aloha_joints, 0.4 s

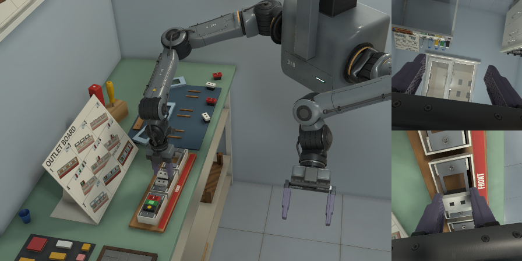R joints 78 36 -102 77 -69 -5 92, 534 -256 88, 0 0 -100, -62 78 0, 42. L joints 143 47 -147 129 -81 -39 -156, 511 431 420, 66 56 -50, -64 77 0, 94. Torso joints 603. Base. Camera 1185 1031 1403, -42 -66 -62, -82 57 -7
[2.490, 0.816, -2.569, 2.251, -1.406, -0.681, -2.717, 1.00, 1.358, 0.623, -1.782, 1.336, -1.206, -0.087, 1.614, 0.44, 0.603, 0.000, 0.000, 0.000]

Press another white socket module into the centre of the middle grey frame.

[2.491, 0.817, -2.570, 2.251, -1.406, -0.681, -2.719, 1.00, 1.345, 0.613, -1.800, 1.316, -1.177, -0.086, 1.606, 0.34, 0.603, 0.000, 0.000, 0.000]
